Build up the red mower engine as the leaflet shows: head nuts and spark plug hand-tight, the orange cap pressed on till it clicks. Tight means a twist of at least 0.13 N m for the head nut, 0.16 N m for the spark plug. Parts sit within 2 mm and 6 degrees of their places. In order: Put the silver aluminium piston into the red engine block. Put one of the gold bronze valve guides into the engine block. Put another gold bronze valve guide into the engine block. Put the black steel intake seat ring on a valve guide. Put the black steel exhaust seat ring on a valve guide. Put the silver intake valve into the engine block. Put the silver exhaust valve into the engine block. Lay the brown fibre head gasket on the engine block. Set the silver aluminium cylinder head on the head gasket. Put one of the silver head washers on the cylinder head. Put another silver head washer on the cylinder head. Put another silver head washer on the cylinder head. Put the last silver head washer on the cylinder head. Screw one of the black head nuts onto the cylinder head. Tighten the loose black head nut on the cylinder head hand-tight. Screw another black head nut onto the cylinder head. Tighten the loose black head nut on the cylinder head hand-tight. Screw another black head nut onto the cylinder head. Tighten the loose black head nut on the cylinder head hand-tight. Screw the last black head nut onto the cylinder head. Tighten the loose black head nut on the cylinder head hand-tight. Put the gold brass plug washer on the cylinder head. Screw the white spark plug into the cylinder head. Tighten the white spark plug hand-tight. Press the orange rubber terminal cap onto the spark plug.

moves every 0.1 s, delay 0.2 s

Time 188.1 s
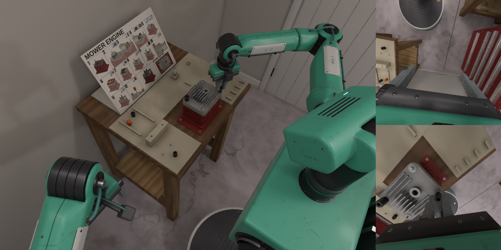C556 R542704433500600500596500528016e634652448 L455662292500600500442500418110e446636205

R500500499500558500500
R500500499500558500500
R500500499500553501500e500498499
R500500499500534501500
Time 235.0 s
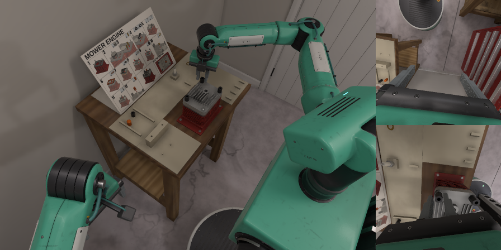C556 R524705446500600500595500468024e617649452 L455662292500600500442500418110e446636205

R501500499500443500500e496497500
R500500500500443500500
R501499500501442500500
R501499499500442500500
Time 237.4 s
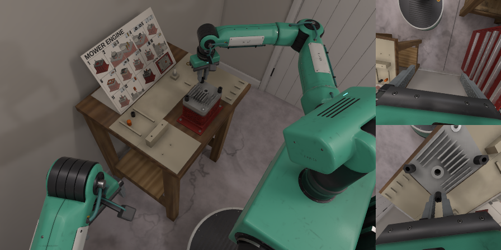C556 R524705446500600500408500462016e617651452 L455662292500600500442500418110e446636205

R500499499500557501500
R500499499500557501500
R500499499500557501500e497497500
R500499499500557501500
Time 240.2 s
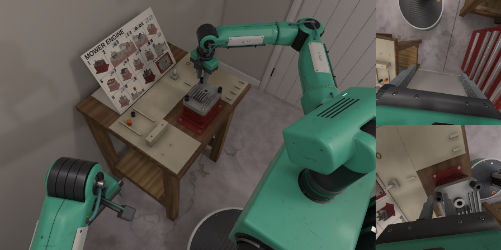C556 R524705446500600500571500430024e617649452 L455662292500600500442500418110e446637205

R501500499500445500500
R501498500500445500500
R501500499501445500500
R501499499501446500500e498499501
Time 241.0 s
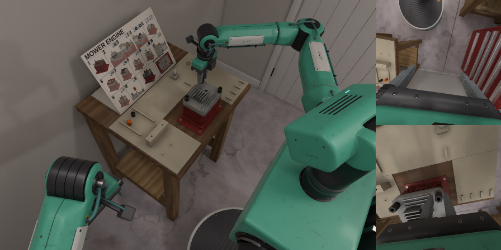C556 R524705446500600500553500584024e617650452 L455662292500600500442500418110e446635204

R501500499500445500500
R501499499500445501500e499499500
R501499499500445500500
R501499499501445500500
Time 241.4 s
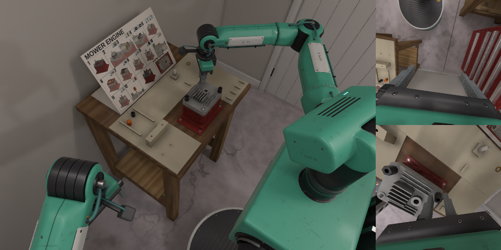C556 R524705446500600500474500596024e617651452 L455662292500600500442500418110e446636205

R500499499500445500500
R501499500500449500500e498499500
R501499500500469500500
R501499499500493500476
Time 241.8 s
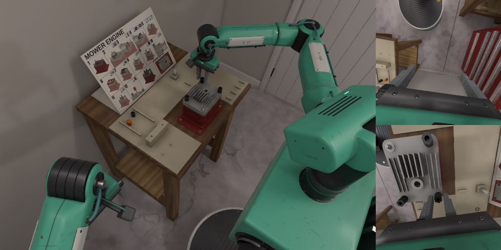C556 R524705446500600500410500544024e617651452 L455662292500600500442500418110e446636204

R501499499500523500500
R500499499500547500500
R500499499500557500500e498498500
R500499499500559500500
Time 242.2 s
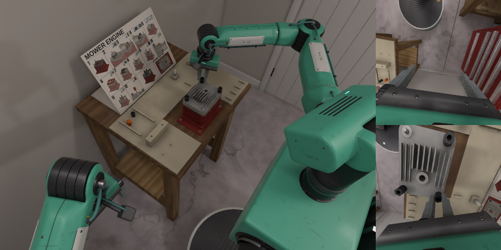C556 R524705446500600500406500533016e617650452 L455662292500600500442500418110e446636204

R500499499500558500500
R500499499500558501500
R500499499500559501500e500499500
R500499499500559500500
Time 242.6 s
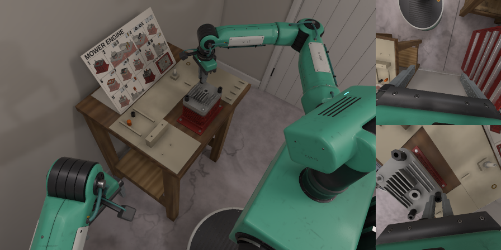C556 R524705446500600500465500594016e617650452 L455662292500600500442500418110e446636205

R500499499500559500500
R500499500500558500500e497498500
R500499500500558500500
R500499500500559500500
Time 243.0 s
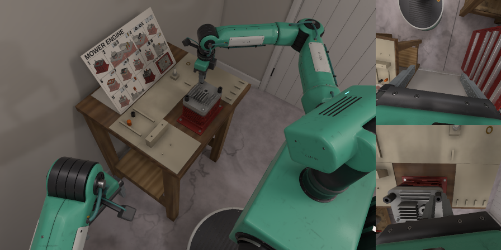C556 R524705446500600500542500591016e617650452 L455662292500600500442500418110e446636205

R500499500500558500500
R500499500500558500500e497497500
R500499500500559500500
R500499500500555500500
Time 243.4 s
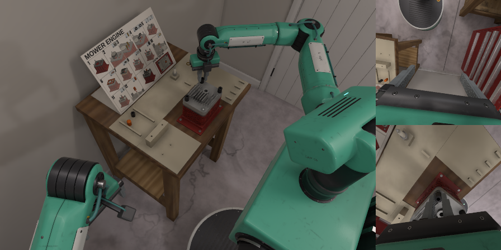C556 R524705446500600500597500524016e617650452 L455662292500600500442500418110e446636205

R500499500500542500500
R500499500500528500500
R500499500500522500500
R500499500500520501500
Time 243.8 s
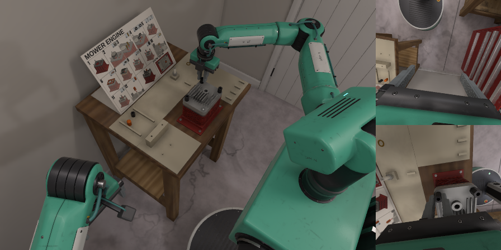C556 R524705446500600500579500439016e617650452 L455662292500600500442500418110e446636205

R500499500500515501500
R500499500500509500500
R501499499500499500500
hold
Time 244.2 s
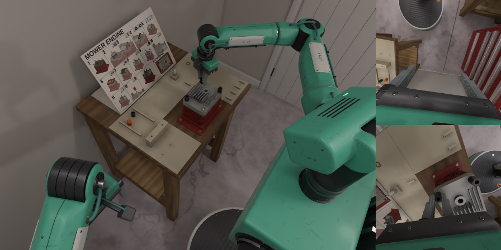C556 R524705446500600500561500420016e617650452 L455662292500600500442500418110e446636205

hold
hold
hold
R501499499500503500500
R501499499500508500500
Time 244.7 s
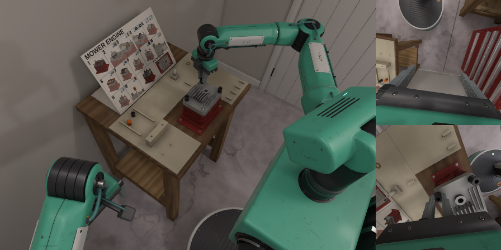C556 R524705446500600500559500420016e617650452 L455662292500600500442500418110e446636205

R501499499500511500500
R501499499500510500500
R501499499500507500500
R501499499500503500515
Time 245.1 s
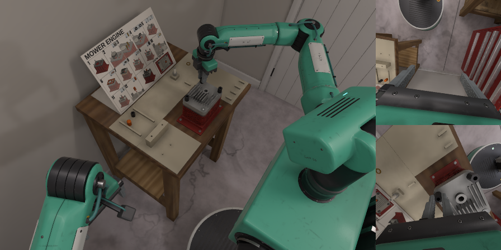C556 R524705446500600500551500414016e617650452 L455662292500600500442500418110e446636205

R501499499500502500508
R501499500500501500500
hold
hold
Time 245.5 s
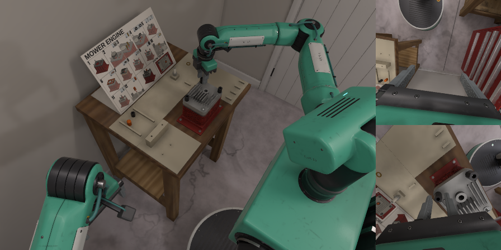C556 R524705446500600500547500412024e617650452 L455662292500600500442500418110e446636205

hold
hold
hold
R500499498
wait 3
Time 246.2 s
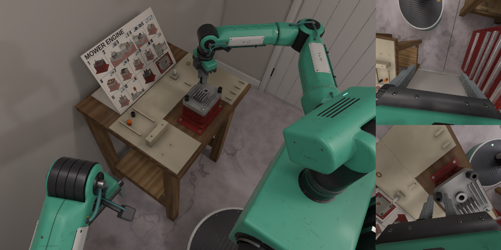C556 R524705446500600500547500412024e617650452 L455662292500600500442500418110e446636205

R501493499
R499486498500498500507
R490487496500487500500
R480492493501474500500
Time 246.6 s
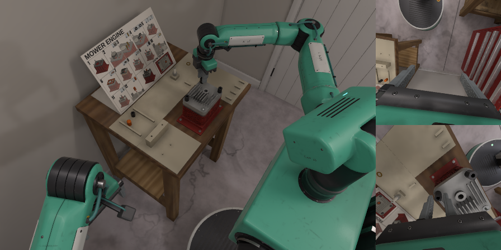C556 R524703445500600500547500412024e617650452 L455662292500600499442500418110e446636205

R471501491501463500500e469498502
R465509489500455500500e464501501
R462513488500452500500e458502499
R463515487500451501500
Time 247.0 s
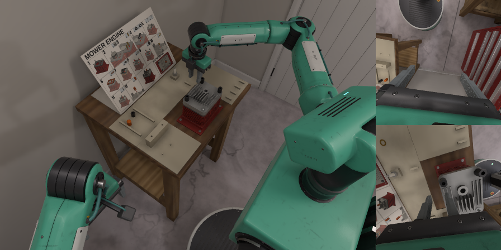C556 R516701443500600500575500434031e608649452 L455662292500600499442500418110e446636205

R463514487500451501500
R463515488501452501500
R462515488501451501500
R462515488500451501500
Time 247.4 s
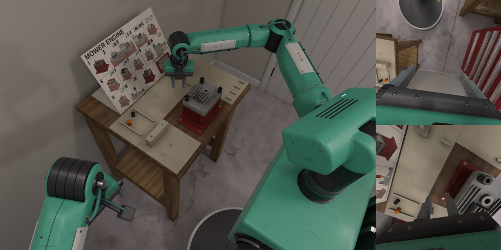C556 R497709437500600500599500511031e591651451 L455662292500600500442500418110e446637205

R463515488500452501500
R464516488500451501500e462506487
R463516488501450501500
R463514489501451501500
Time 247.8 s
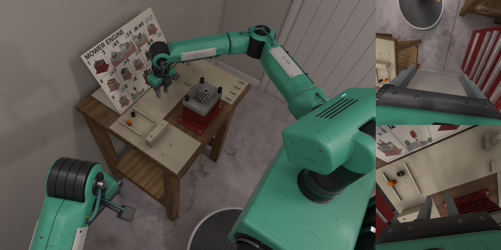C556 R479716432500600500565500576031e574655447 L455662292500600500442500418110e446637205

R463515488500452501500
R463515488500451501500
R464515489501452501500
R466515490501455501500
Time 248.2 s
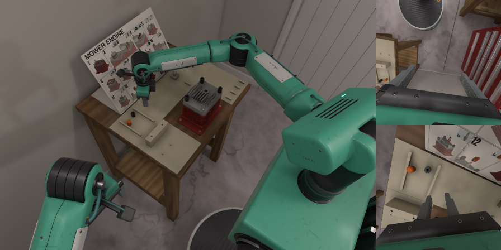C556 R462723426500600500495500600031e557658439 L455662292500600500442500418110e446637205

R475515492500466501500
R486514495500479501500
R494509498500490501500
R500502500500497500500
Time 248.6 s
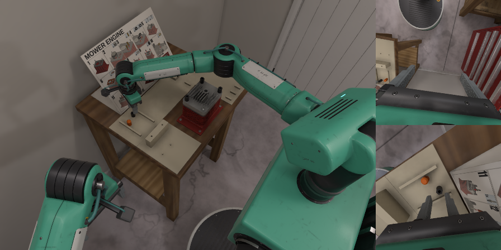C556 R449730422500600500440500580031e543662429 L455662292500600500442500418110e446637205

hold
hold
hold
hold
R502499501
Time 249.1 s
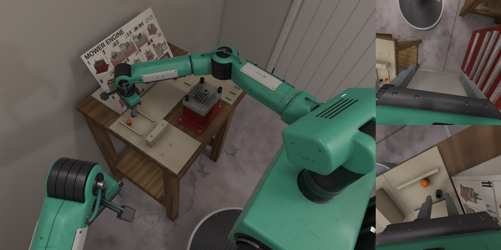C556 R448732422500600500436500577031e541664428 L455662292500600500442500418110e446637205

R502499502
hold
hold
hold
R503504499500495500500
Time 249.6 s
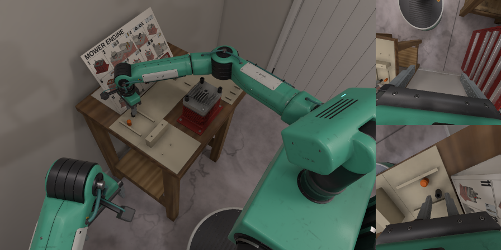C556 R448732422500600500436500577031e541664428 L455662292500600500442500418110e446637205

R503510498500491500500
R503511498500494501500
R501509499
R501506500
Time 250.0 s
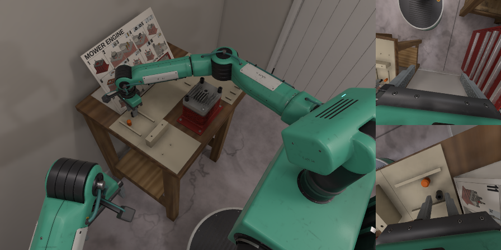C556 R449735422500600500430500571031e541665428 L455662292500600500442500418110e446637205

R502504500
hold
hold
R501499500500500500469
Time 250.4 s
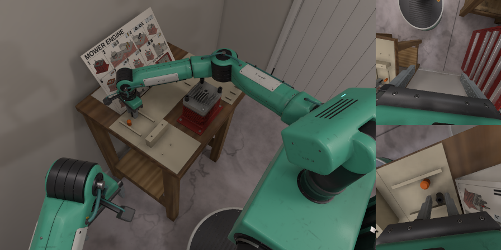C556 R449738422500600500430500571031e541666428 L455662292500600500442500418110e446637205

hold
hold
hold
hold
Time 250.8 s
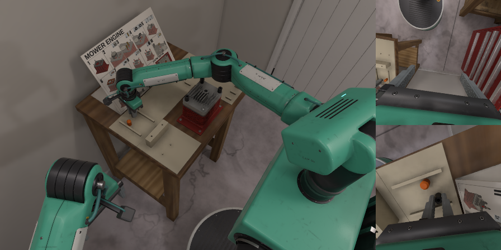C556 R449738422500600500430500571016e541667427 L455662292500600500442500418110e446637205

hold
R501493500
R504486500500498500500
R514478498501488500500
R527474496500475500500
R539471494500464500500
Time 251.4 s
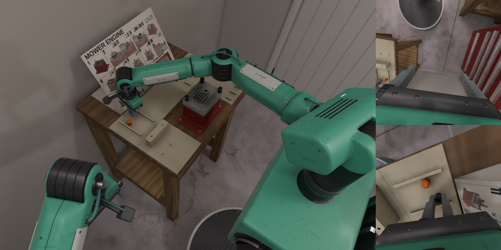C556 R449735422500600500429500570016e542665428 L455662292500600500442500418110e446637205

R547471493500456500500
R550470492500452499500e539482523
R551470491500450499500e538482520
R552470491500450499500e541485518
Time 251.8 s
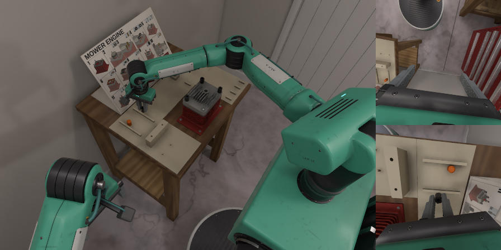C556 R464723419499600501404499527016e556658439 L455662292500600500442500418110e446637205

R551471492499451499500e540486515
R551471492500451498500e538486512
R551473491500451499500
R551477491500450499500
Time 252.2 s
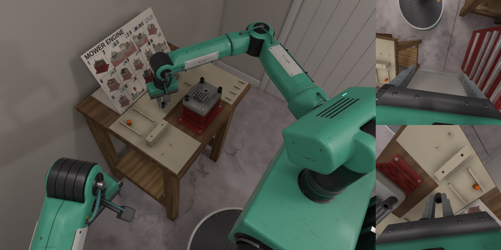C556 R483712416499600501408499462016e574651447 L455662292500600500442500418110e446636205

R551482492500451499500
R550489492500452499500
R547495492500454499500e537500503
R537500493500464499500e528499501
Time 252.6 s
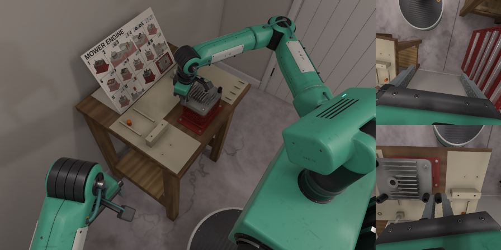C556 R505702412499600501458500409016e592648451 L455662292500600500442500418110e446637205

R524503495500477499500
R512503498500488499500
hold
hold
